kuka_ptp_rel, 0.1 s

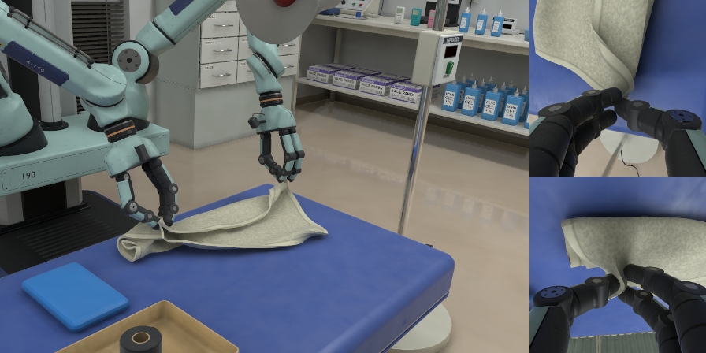R joints 25 42 47 126 -113 50 -11, 587 -105 74, 44 13 -89, -5 99 12, 0, tips 0 -8 174, 15 15 176, -15 10 179. L joints 36 28 34 121 -80 33 44, 589 291 75, 36 -7 -93, -93 -3 -36, 0, tips 0 7 174, 15 -4 175, -15 -12 178. Torso joints 153. Camera 1395 -731 569, -60 71 -36, 74 66 7

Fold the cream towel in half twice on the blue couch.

R: PTP_REL {A1 -0.30, A2 0.47, A3 -0.50, A4 1.13, A5 0.30, A6 0.49, A7 0.93}
L: PTP_REL {A1 -0.82, A2 0.10, A3 -1.30, A4 1.52, A5 -1.51, A6 0.41, A7 2.44}
